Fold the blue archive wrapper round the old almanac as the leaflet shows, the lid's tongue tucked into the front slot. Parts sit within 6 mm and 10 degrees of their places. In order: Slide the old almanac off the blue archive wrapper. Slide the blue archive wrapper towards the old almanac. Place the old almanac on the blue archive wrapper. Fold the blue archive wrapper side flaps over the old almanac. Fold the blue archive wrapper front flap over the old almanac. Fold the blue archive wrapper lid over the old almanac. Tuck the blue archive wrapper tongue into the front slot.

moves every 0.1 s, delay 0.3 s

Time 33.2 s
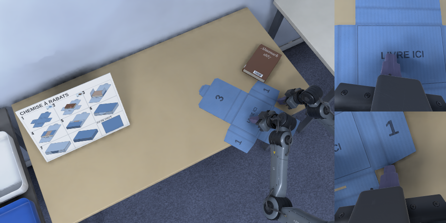C565 R638876445463588530564501577000e720876384 L601876419456581540567500574000e614857311

R456496524502494501500
R456499524501495501500
R457503523500496501500
R463504520500497501500
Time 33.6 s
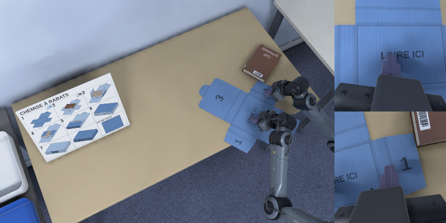C565 R617873456458586528557501582000e698873391 L601876419457581540567500574000e614857311

R472505516501498500500
R485510509501499500500
R498514503
R510510497500501500500
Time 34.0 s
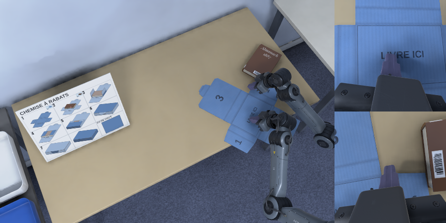C565 R602874464456586526553502585000e685868395 L601876419457581540567500574000e614857311

R517504495500504500500
R522503495500507500500
R524503497500510499500
R525503497499512499500
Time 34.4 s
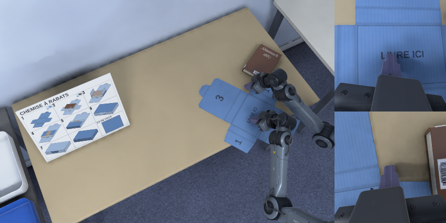C565 R601878465456585527554501584000e684867395 L601876419457581540567500574000e614857311

R524503496499513499500
R524503494499513499500
R523502494499513499500
R520502494499511499500
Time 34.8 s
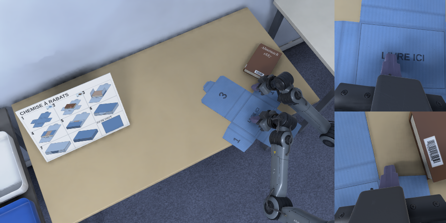C565 R610877464460585534566501575000e693870397 L602876419457581540568499574000e614857311

R516502494499509499500
R509503495
hold
hold
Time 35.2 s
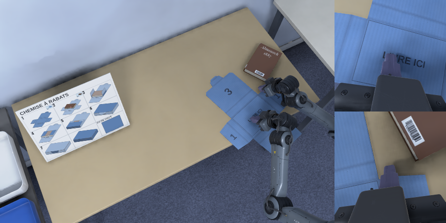C565 R618877462467585541578501562000e705871404 L602876419457581540568499574000e614858311

hold
R497492500500499500500 L495495499500498500500
R490483503500496501500 L490486499500496501500
R476481510501491503500 L480482501501493502500
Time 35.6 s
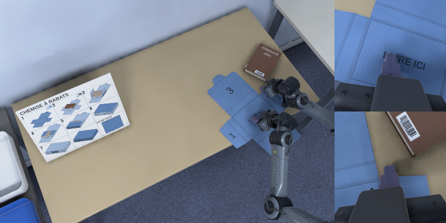C565 R619878462468585541580501560000e707870406 L602876419457581540568499574000e614857311

R464485515502487504500 L471485502501489502500
R459488515503484504500 L467488502501488503500
R458489515503484505500 L468490502501487503500
R459491516503484505500 L468491501501487503500
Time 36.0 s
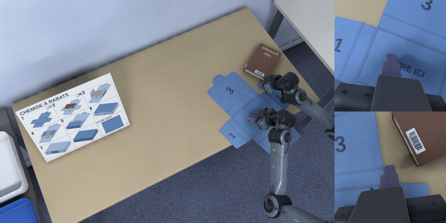C565 R612872465462584538574502568000e700870404 L596871419453580537561500579000e612855313

R459491516503484505500 L468491502502488503500
R459493516503483505500 L467493502502487503500
R459495516503483505500 L466495502501487503500
R459497515503484505500 L467497502501488503500
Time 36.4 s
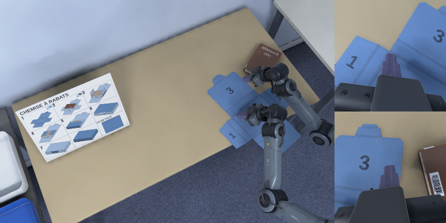C565 R594867471448580530555504584000e679864397 L581867420443577528545501589000e607848317

R459498515504484505500 L468499502501488503500
R460498514504484505500 L469500501501487503500
R464497513503485505500 L471499501502488503500
R472497511502489504500 L477499501502491502500
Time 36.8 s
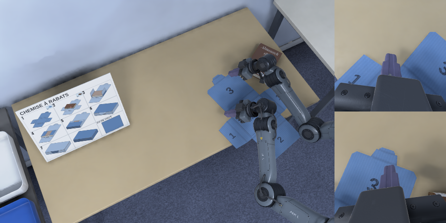C565 R575866478436575518531504595000e662852397 L566865420435574517527501596000e602841322

R480499508501492503500 L483500500501494501500
R490500504501496501500 L492500500500496501500
R498500502501499500500
hold
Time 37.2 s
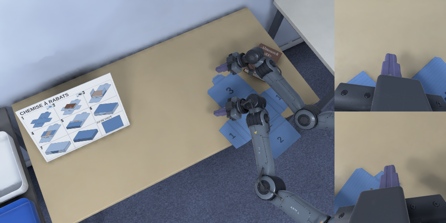C565 R561864482429570507511502599000e654839406 L555864420431572508511499599000e601834326

hold
hold
hold
R500500501
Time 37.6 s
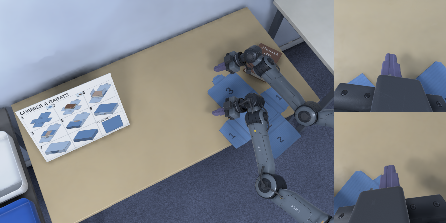C565 R559865483429570506509501600000e653836409 L554864420430571506508499600000e602832328

hold
hold
R499500500
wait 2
B500500496
B500500486
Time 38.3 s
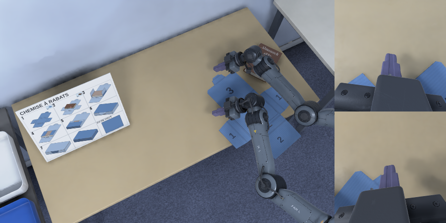C565 R559865483428570506509501600000e653836409 L554864420430571506508500600000e602832328

B500500471
B500500456
B500500444
B500500436
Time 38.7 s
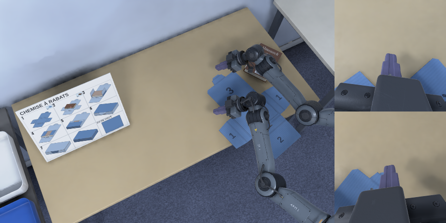C565 R563865486429570508512501599000e655836410 L556864424430571508511500599000e602832330

B500500431
B500500430
B500500433
B500500439
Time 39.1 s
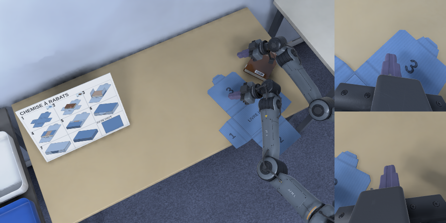C565 R595864507431570520529501596000e670836415 L578864447433571520528500596000e605832344

B500500448
B500500460
B500500475
B500500490
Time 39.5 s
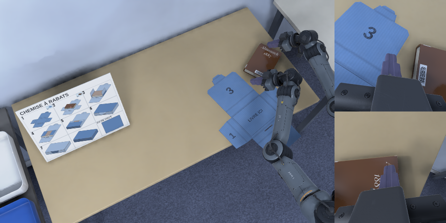C565 R635864522437570534548501588000e690836417 L606864467438571533547500588000e612832361

hold
hold
hold
hold
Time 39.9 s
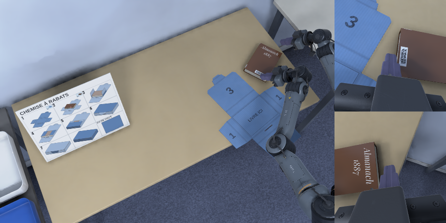C565 R648864525439570538553501585000e699836417 L616864472440571537552500585000e616832368

hold
hold
R500500500
hold
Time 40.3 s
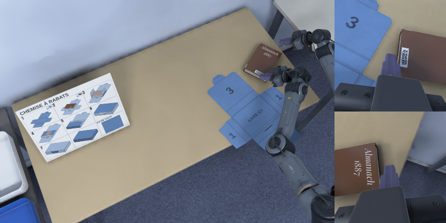C565 R648865525439570537553501585000e699836417 L615864472440571537552500585000e616832368

hold
hold
Re508503504
Re514504507
Re516502508
